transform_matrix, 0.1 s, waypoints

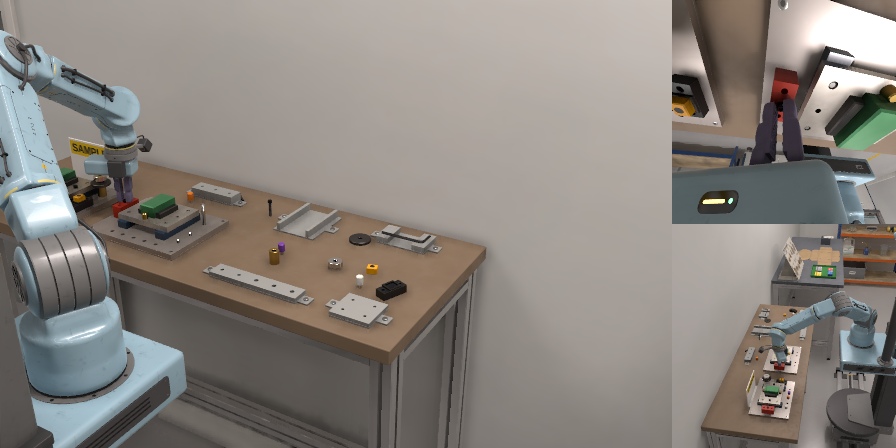R 518 328 57, 0 0 -100, 40 -92 0, 7. Base. Camera -610 -850 743, 78 45 -43, 50 -87 0
matrix: 0.916 0.401 0.002 0.518 0.401 -0.916 0.004 0.328 0.004 -0.003 -1.000 0.057; gripper: 0.007
base: 0.000 0.000 0.000

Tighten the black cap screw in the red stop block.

matrix: 0.968 0.251 0.002 0.517 0.251 -0.968 0.004 0.327 0.003 -0.003 -1.000 0.056; gripper: 0.000
